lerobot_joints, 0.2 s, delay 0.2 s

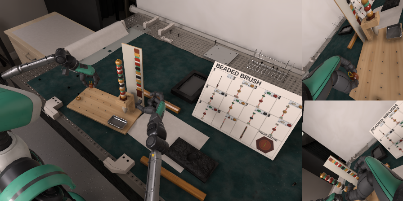R joints 59 76 -41 117 -48 13 -138, 568 -154 1075, 13 99 0, 99 -13 0, 28, tips 16 17 107, 16 77 108, 6 44 74, -10 40 66, -22 39 60. L joints 82 67 -60 103 85 -65 -1, 575 252 893, 0 0 -100, -82 57 0, 18, tips 15 -29 124, 24 -62 126, 6 -63 125, -10 -41 57, -21 -41 51. Torso joints 155. Base. Camera 116 -598 1706, 52 47 -72, 66 -75 -1
{"right_j1.pos": 59.1, "right_j2.pos": 76.0, "right_j3.pos": -41.0, "right_j4.pos": 116.7, "right_j5.pos": -47.6, "right_j6.pos": 13.1, "right_j7.pos": -138.3, "right_grip.pos": 29, "right_thumb_x.pos": 15.7, "right_thumb_y.pos": 17.1, "right_thumb_z.pos": 106.7, "right_index_x.pos": 16.4, "right_index_y.pos": 76.7, "right_index_z.pos": 107.8, "right_middle_x.pos": 6.5, "right_middle_y.pos": 43.9, "right_middle_z.pos": 74.4, "right_ring_x.pos": -10.2, "right_ring_y.pos": 40.1, "right_ring_z.pos": 65.7, "right_little_x.pos": -21.6, "right_little_y.pos": 38.7, "right_little_z.pos": 59.6, "left_j1.pos": 82.5, "left_j2.pos": 66.6, "left_j3.pos": -59.9, "left_j4.pos": 103.4, "left_j5.pos": 84.6, "left_j6.pos": -64.8, "left_j7.pos": -1.0, "left_grip.pos": 19, "left_thumb_x.pos": 15.2, "left_thumb_y.pos": -28.9, "left_thumb_z.pos": 124.3, "left_index_x.pos": 24.2, "left_index_y.pos": -61.6, "left_index_z.pos": 125.9, "left_middle_x.pos": 6.0, "left_middle_y.pos": -63.2, "left_middle_z.pos": 124.9, "left_ring_x.pos": -9.5, "left_ring_y.pos": -41.0, "left_ring_z.pos": 56.8, "left_little_x.pos": -21.3, "left_little_y.pos": -40.9, "left_little_z.pos": 51.2, "t1.pos": 154.8, "forward.pos": 0.0, "left.pos": 0.0, "turn_left.pos": 0.0}

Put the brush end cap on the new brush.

{"right_j1.pos": 58.7, "right_j2.pos": 75.7, "right_j3.pos": -40.9, "right_j4.pos": 116.5, "right_j5.pos": -47.5, "right_j6.pos": 13.1, "right_j7.pos": -138.7, "right_grip.pos": 29, "right_thumb_x.pos": 15.6, "right_thumb_y.pos": 17.1, "right_thumb_z.pos": 106.7, "right_index_x.pos": 16.9, "right_index_y.pos": 76.9, "right_index_z.pos": 107.9, "right_middle_x.pos": 6.5, "right_middle_y.pos": 43.9, "right_middle_z.pos": 73.7, "right_ring_x.pos": -10.2, "right_ring_y.pos": 40.1, "right_ring_z.pos": 65.8, "right_little_x.pos": -21.4, "right_little_y.pos": 38.8, "right_little_z.pos": 59.7, "left_j1.pos": 93.5, "left_j2.pos": 59.9, "left_j3.pos": -59.2, "left_j4.pos": 107.3, "left_j5.pos": 76.2, "left_j6.pos": -78.4, "left_j7.pos": 23.9, "left_grip.pos": 4, "left_thumb_x.pos": 18.2, "left_thumb_y.pos": -49.0, "left_thumb_z.pos": 118.3, "left_index_x.pos": 22.2, "left_index_y.pos": -50.1, "left_index_z.pos": 121.9, "left_middle_x.pos": 5.9, "left_middle_y.pos": -57.0, "left_middle_z.pos": 122.4, "left_ring_x.pos": -10.7, "left_ring_y.pos": -42.5, "left_ring_z.pos": 55.8, "left_little_x.pos": -20.9, "left_little_y.pos": -40.9, "left_little_z.pos": 51.1, "t1.pos": 156.2, "forward.pos": 0.0, "left.pos": 0.1, "turn_left.pos": 0.0}
